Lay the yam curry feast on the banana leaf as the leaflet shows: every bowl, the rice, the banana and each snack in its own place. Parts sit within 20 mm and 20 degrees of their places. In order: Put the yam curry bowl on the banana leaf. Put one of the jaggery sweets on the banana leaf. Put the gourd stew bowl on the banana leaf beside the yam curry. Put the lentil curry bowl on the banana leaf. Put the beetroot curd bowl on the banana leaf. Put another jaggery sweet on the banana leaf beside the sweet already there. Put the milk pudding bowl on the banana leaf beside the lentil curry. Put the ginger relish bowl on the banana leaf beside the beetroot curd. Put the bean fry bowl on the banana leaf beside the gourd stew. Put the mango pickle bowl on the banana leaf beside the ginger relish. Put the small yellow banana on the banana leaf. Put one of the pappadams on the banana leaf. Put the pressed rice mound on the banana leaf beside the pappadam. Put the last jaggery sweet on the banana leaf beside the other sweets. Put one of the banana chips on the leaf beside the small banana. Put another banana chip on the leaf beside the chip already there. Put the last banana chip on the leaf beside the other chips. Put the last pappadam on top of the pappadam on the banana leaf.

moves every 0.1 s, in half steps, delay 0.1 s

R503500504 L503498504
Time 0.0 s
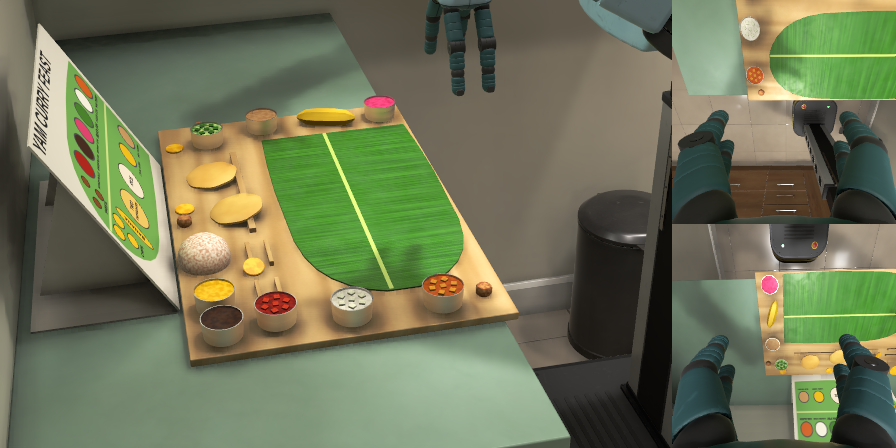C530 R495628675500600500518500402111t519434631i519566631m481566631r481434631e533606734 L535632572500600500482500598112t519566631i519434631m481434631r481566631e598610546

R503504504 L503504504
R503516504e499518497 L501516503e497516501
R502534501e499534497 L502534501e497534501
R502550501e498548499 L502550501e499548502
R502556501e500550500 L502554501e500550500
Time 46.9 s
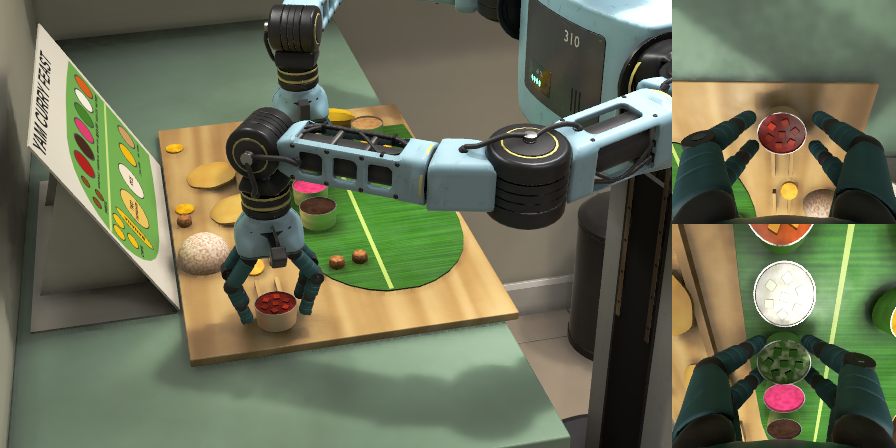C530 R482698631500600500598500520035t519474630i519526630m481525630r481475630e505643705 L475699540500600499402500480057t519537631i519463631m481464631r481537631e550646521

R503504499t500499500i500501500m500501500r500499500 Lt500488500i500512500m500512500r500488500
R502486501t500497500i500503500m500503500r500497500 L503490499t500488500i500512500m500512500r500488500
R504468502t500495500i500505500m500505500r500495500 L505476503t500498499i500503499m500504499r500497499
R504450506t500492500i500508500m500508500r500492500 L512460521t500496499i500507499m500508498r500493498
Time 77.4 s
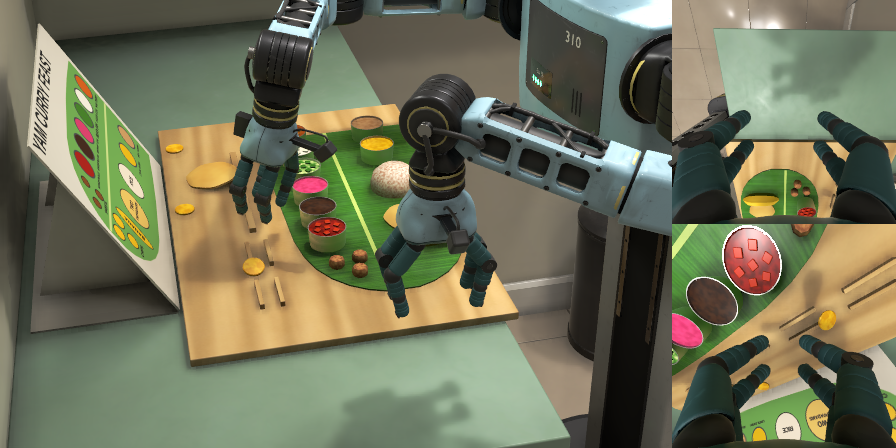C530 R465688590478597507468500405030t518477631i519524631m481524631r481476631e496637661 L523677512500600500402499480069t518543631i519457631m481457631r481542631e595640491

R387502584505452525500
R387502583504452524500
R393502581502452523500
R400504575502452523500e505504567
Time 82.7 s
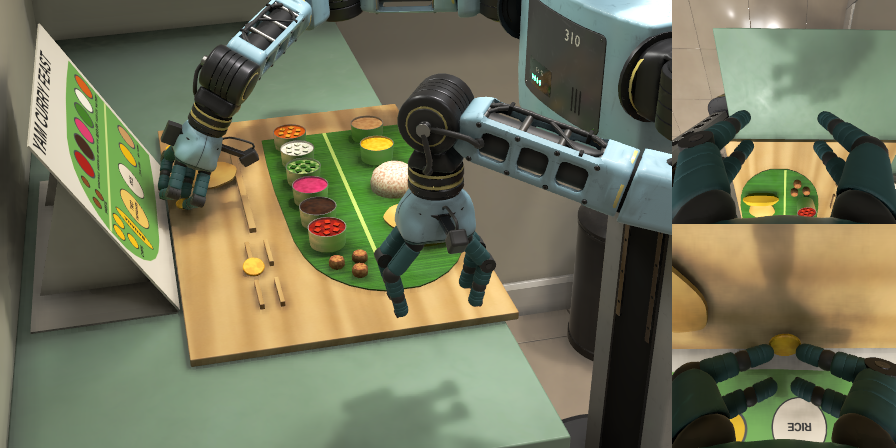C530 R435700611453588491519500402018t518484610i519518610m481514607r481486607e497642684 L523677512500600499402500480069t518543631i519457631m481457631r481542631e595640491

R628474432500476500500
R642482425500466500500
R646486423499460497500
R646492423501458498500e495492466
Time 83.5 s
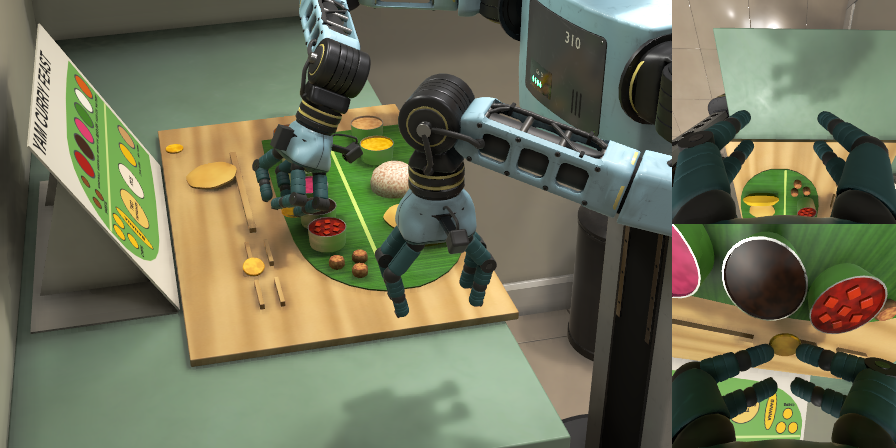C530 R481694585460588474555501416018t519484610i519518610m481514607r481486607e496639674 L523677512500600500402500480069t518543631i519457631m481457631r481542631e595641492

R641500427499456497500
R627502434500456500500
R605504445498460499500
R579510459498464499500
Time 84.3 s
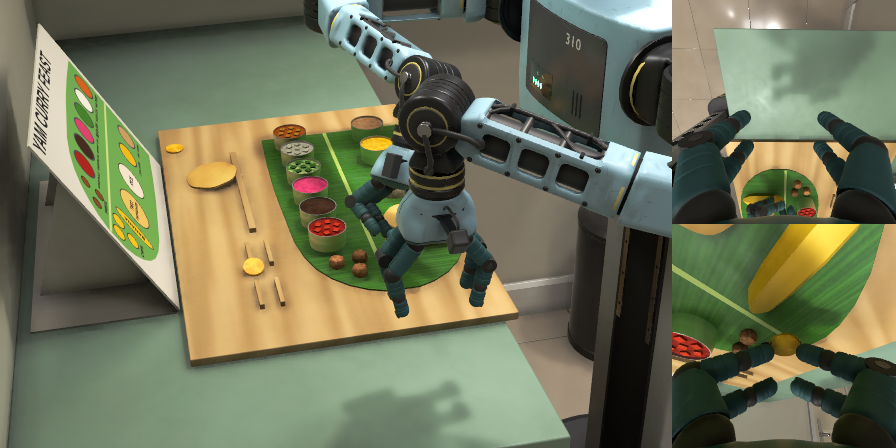C530 R512696568474588461583500444018t519484609i519518610m481514607r481486607e496641659 L523677512500600500402500480069t518543631i519457631m481457631r481542631e595640492

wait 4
R500500504
hold
hold
hold
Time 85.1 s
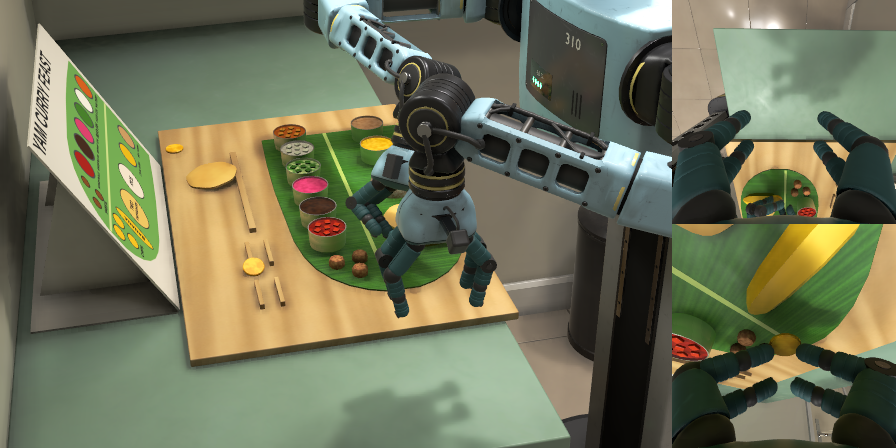C530 R512696568474588461583500444018t519484609i519518610m481514607r481486607e496641659 L523677512500600500402500480069t518543631i519457631m481457631r481542631e595640492

R501510503
R501522503
R501532503e500510496
R503532504
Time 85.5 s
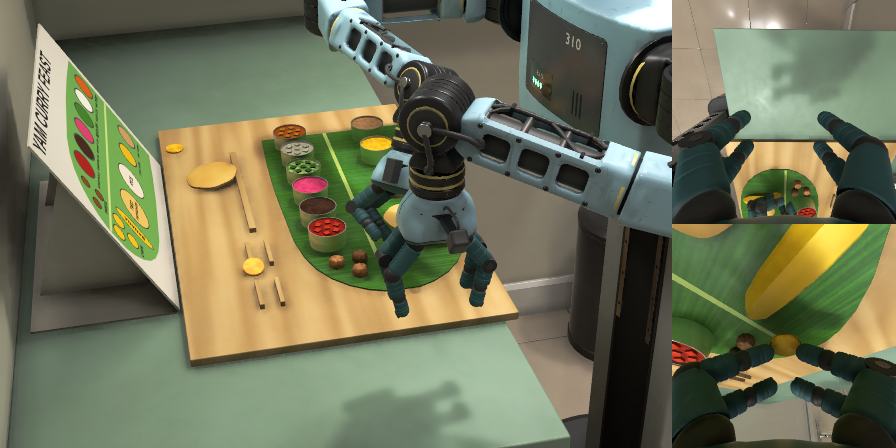C530 R512699568474588461583500444018t519484609i519518610m481514607r481486607e496642659 L523677512500600500402500480069t518543631i519457631m481457631r481542631e595640492

R502526501
R503518504t500502499i500497498
R501510503t500501500i500499499
R501506503t500499500i500501500m500501500r500499500
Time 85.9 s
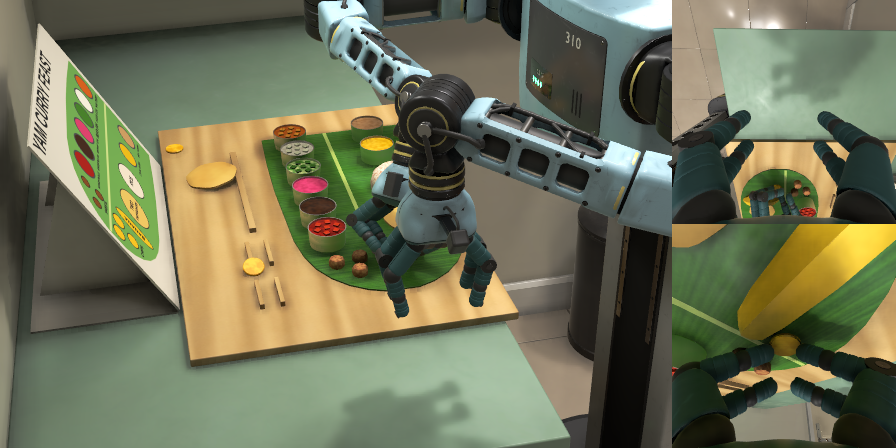C530 R512703568474588461583500444018t519484609i519518610m481514607r481486607e496643659 L523677512500600500402500480069t518543631i519457631m481457631r481542631e595640491

Rt500496500i500504500m500503500r500497500
R501496503t500494500i500506500m500506500r500494500
R501480503t500492500i500506500m500509501r500491501
R500464504m500508502
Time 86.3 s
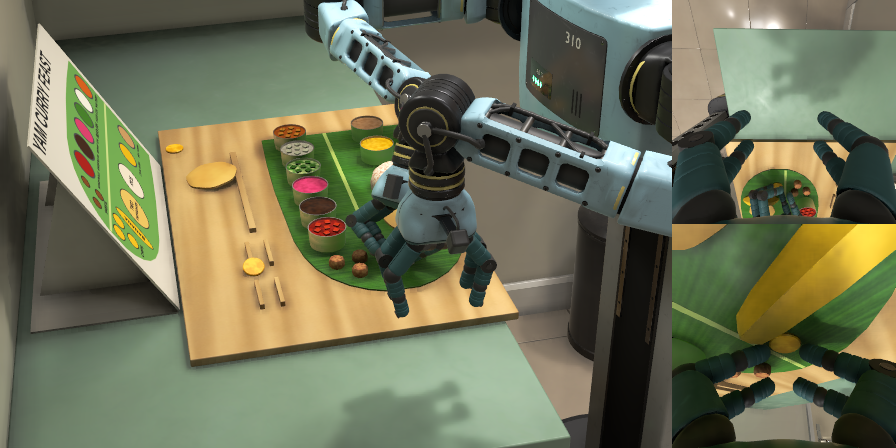C530 R512703568474588461583500444028t519478610i519523610m481519608r481481608e496643659 L523677512500600500402500480069t518543631i519457631m481457631r481542631e595640491

R490444515r500494502
R477434533m500503501
R447448565505494498500
R418474598512488495500m500501500
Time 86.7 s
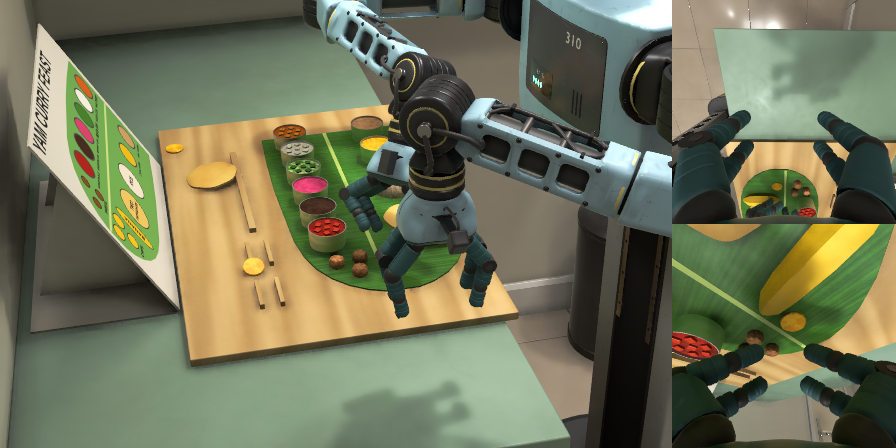C530 R509693573475589461584500445033t519475610i519525610m481524609r481475609e496639666 L523677512500600500402499480069t518543631i519457631m481457631r481542631e595640491

R398494619519480489500
R392500627522476487500e517494618
R392502627527474487500
R393502625529472487500
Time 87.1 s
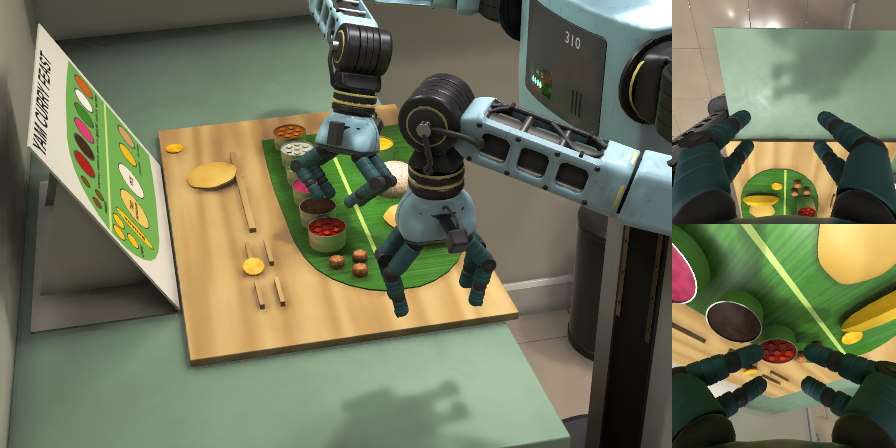C530 R493692591484593468589500455034t519475610i519525610m481524609r481475610e497639682 L523677512500600500402500480069t518543631i519457631m481457631r481542631e595640491

R393502625530472488500
R392502627529472490500
R394504628531472491500e511498528
R394504628530472493500e506490514
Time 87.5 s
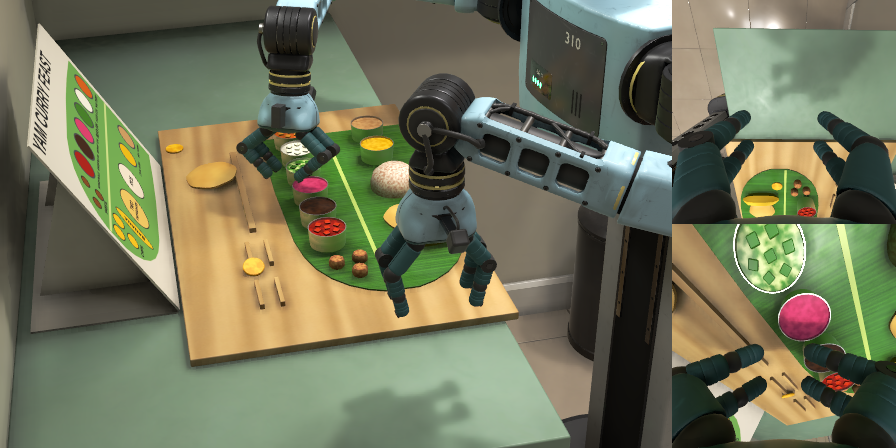C530 R473693615496599484596500472034t519475610i519525610m481525609r481475610e501639696 L523677512500600500402499480069t518543631i519457631m481457631r481542631e595640491

R395504626532472494500
R395502626531472495500
R395502626532472498500
R394504628534472499500
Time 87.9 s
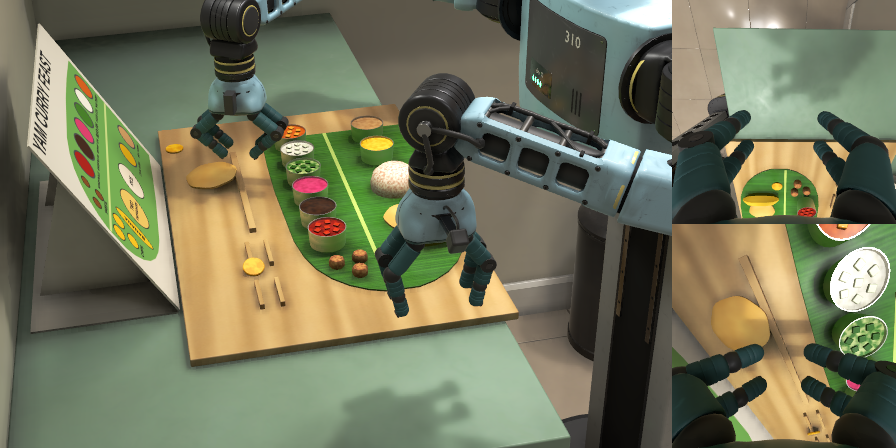C530 R454693637501600500599499489034t519475610i519525610m481525609r481475610e501638697 L523677512500600499402499480069t518543631i519457631m481457631r481542631e595640491

R394504628533472501500
R396504625535472502500e487494462
R405502616534472504500
R416502601533472505500
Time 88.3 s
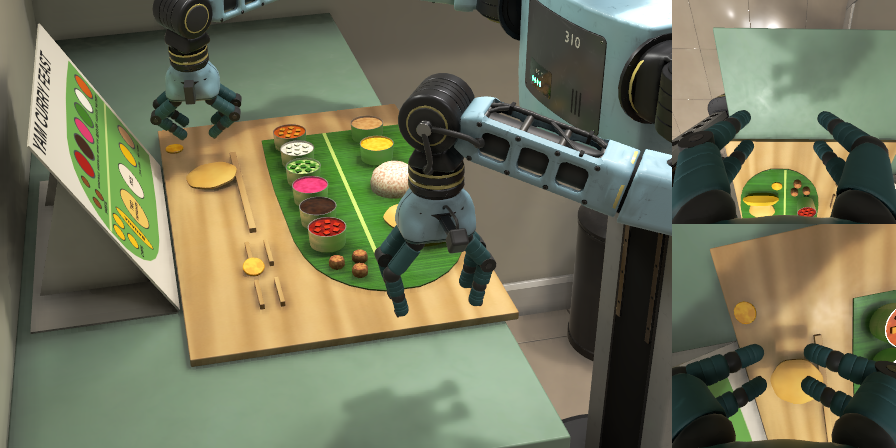C530 R436694658500598519600499506034t519475610i519525610m481525609r481475610e499637692 L523677512500600499402499480069t518543631i519457631m481457631r481542631e595640491

R436502580529474505500
R455502558524478505500
R474502534517486506500
hold
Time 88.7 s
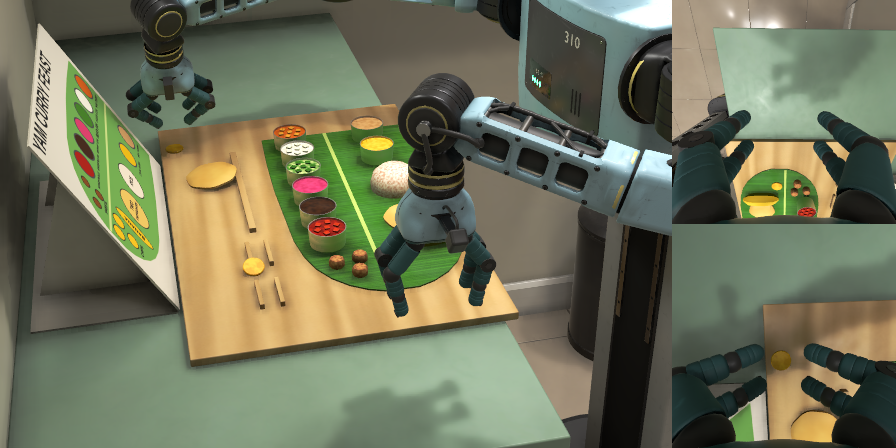C530 R427695670495595532598499519034t519475610i519525610m481525609r481475610e498638687 L523677512500600499402499480069t518543631i519457631m481457631r481542631e595640491

hold
hold
R504498502
hold
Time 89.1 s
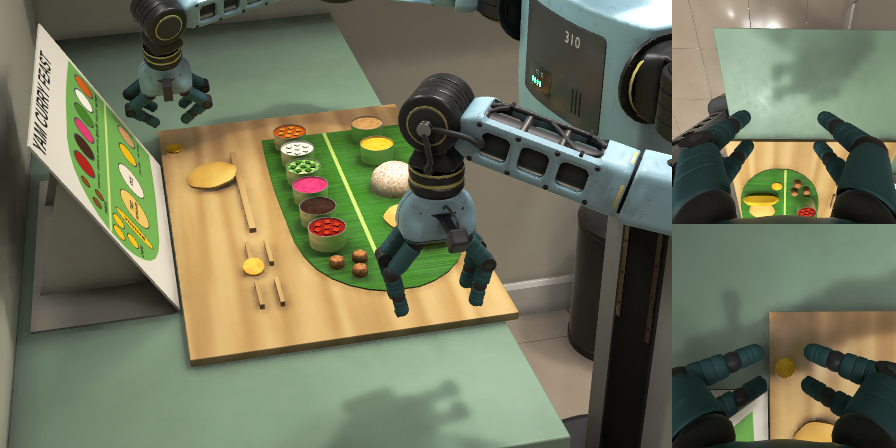C530 R426695670493594533598500520034t519475610i519525610m481525609r481475610e498638687 L523677512500600499402500480069t518543631i519457631m481457631r481542631e595640491

R504508502
R504526500
R504542500
R504550500
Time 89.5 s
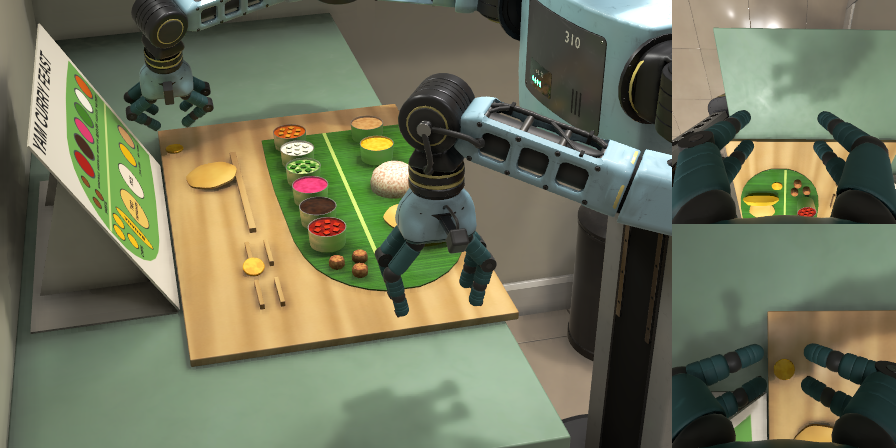C530 R426698670493594534598500520034t519475610i519525610m481525609r481475610e498639687 L523677512500600499402500480069t518543631i519457631m481457631r481542631e595640491

R504546500
R504534500
R503520499t500511499i500489499m500489500r500511499
R502510501
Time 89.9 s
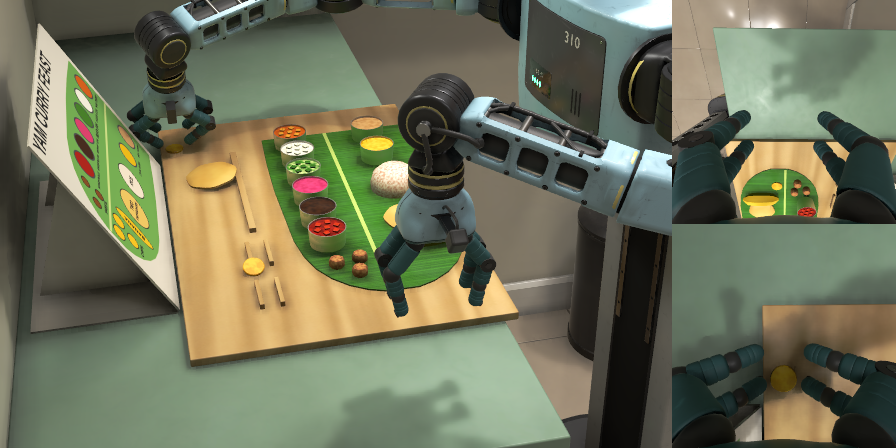C530 R426705670493594534598500519033t519475610i519525610m481524609r481475610e498642687 L523677512500600499402500480069t518543631i519457631m481457631r481542631e595640491

R502506501t500504499i500494499m500497499r500505499
Rt500502499i500497498m500496498r500503498
Rt500501499i500499498m500496498r500503498
hold
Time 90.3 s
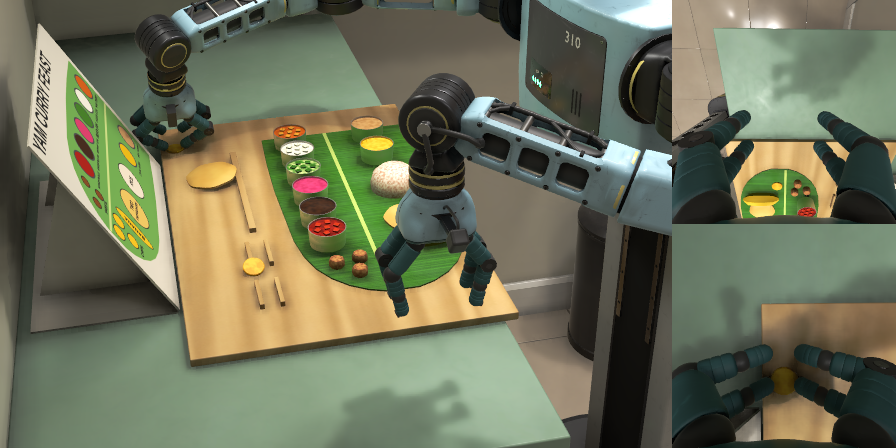C530 R426706670493594534598500519015t519484608i519516608m481517609r481483609e498643687 L523677512500600499402500480069t518543631i519457631m481457631r481542631e595640491

R502492501
R502482501t500501500
R511466492
R525452477e504474509
R550452449e504472511
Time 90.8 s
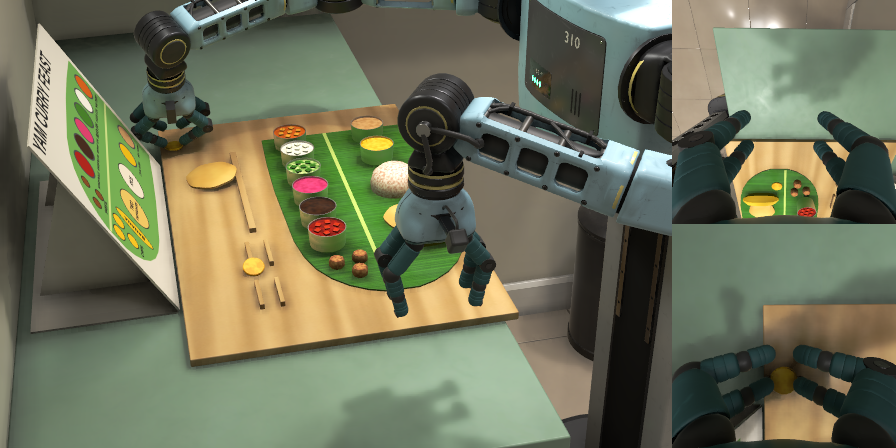C530 R427703669493594534598500520014t519485608i519516607m481517609r481482609e498640688 L523677512500600499402500480069t518543631i519457631m481457631r481542631e595640491

R578464416500498500500e503476508
R599478391498494499500e501484503
R609484380499492497500e498488490
R611488376499492497500e492490471
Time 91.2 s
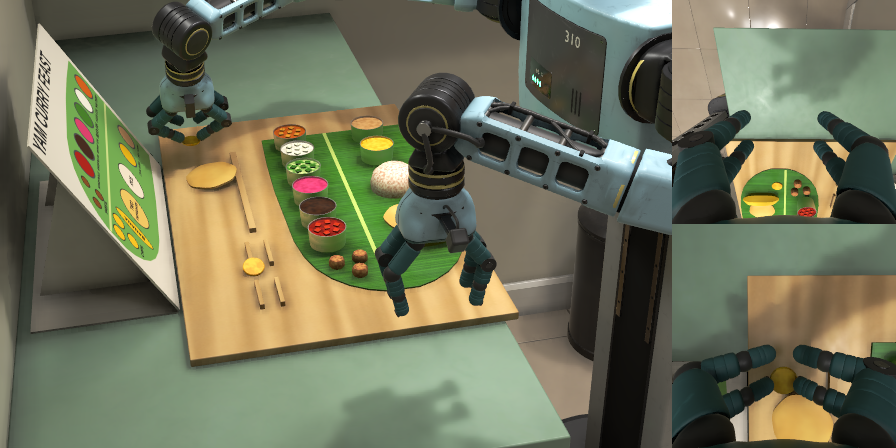C530 R440697655491594533598501522013t519486608i519516607m481517609r481482609e499637690 L523677512500600499402500480069t518543631i519457631m481457631r481542631e595640491

R611488376499492497500e489492459
R611490376499492497500e486496446
R612494377499490497500e486498437
R612498377499490497500e487498427
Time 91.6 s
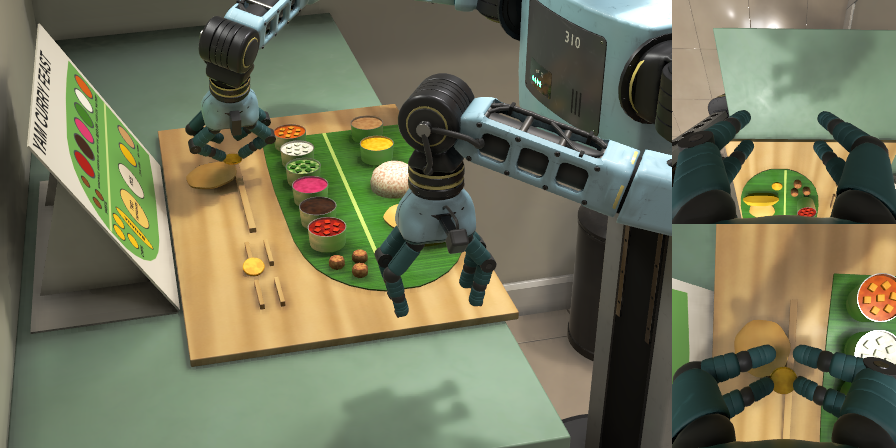C530 R458695634490594533596501527013t519486608i519516607m481517609r481482609e497635683 L523677512500600499402500480069t518543631i519457631m481457631r481542631e595640491

R612500377499490497500e490496412
R612498375499492497500
R612498375498492499500
R612498375498492499500
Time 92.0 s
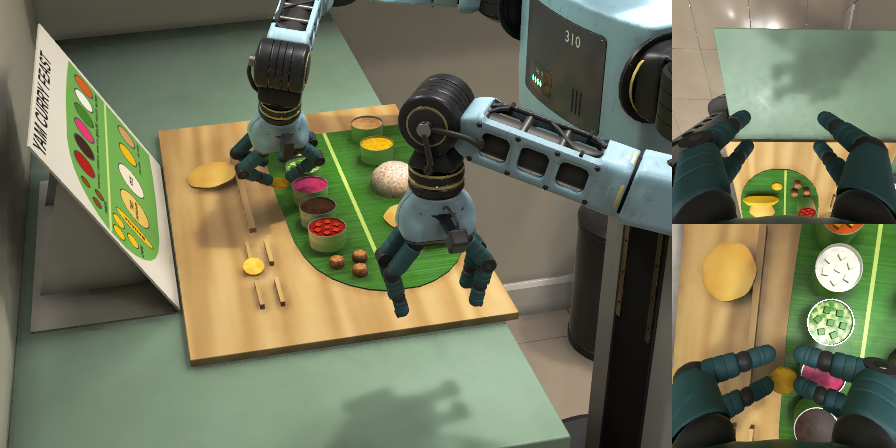C530 R477695612489594533595500532013t519486608i519516607m481517609r481482609e496635667 L523677512500600499402500480069t518543631i519457631m481457631r481542631e595640491

R612500377498490499500e516502383
R612500377498490499500e529486374
R612500377498490499500e541484373
R607500384498490499500e549492379
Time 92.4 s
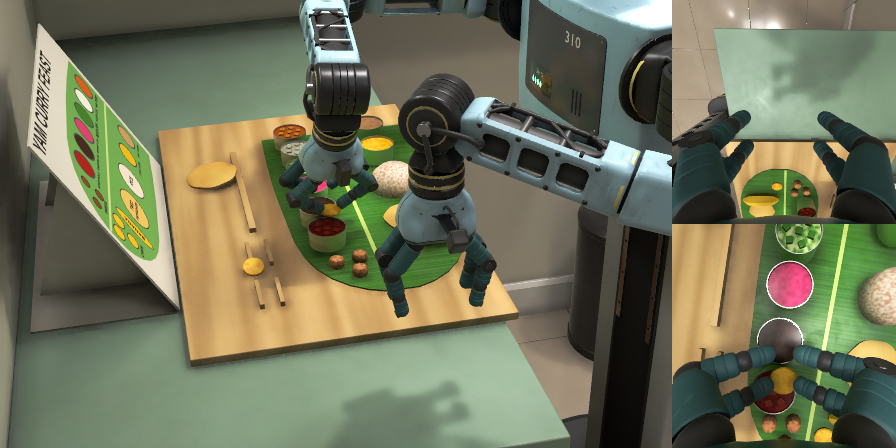C530 R496695591487594532593500538013t519486608i519516607m481517609r481482609e500633646 L523677512500600499402500480069t518543631i519457631m481457631r481542631e595640491

R597502394498490499500e553506388
R581506413498492499500e551508411
R562510435498492499500e543514432
R541510458e530510457
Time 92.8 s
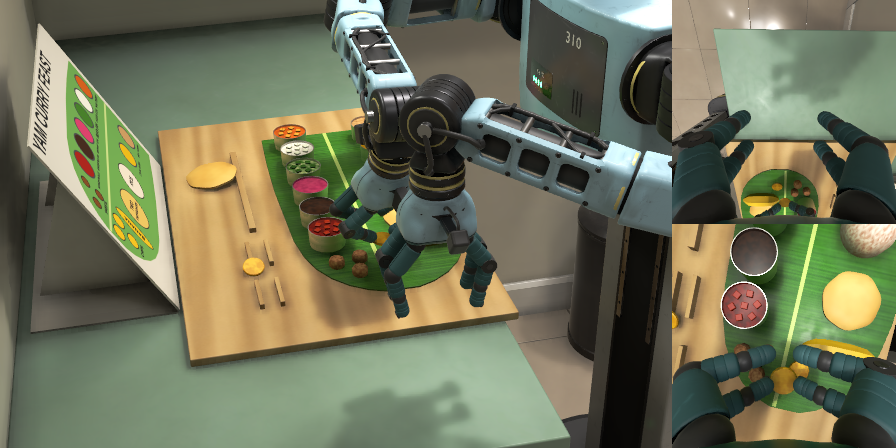C530 R511695573485594532591500542013t519486608i519516607m481517609r481482609e509634630 L523677512500600500402500480069t518543631i519457631m481457631r481542631e595640491

hold
hold
hold
hold
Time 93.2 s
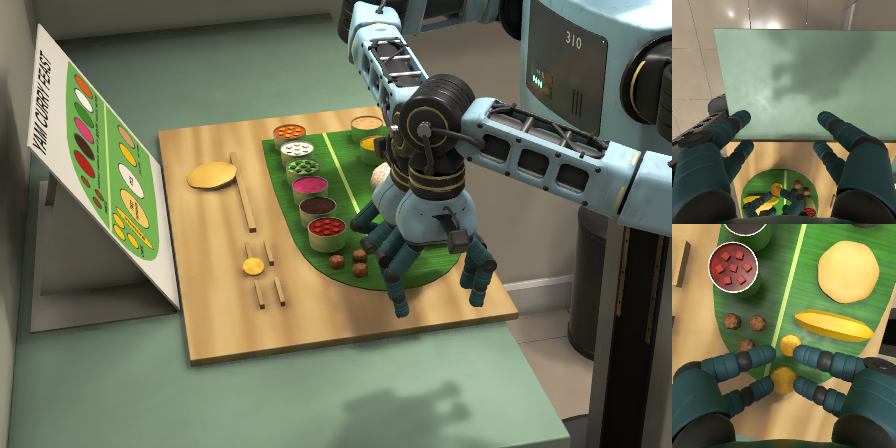C530 R515696569485594531590500544013t519486608i519516607m481517609r481482609e510635627 L523677512500600500402500480069t518543631i519457631m481457631r481542631e595640492

hold
Lt500501500i500499500m500499500r500502500
Lt500507501i500493501m500493501r500507501
Lt500515501i500485501m500485501r500516501
Lt500520500i500480500m500480500r500520500
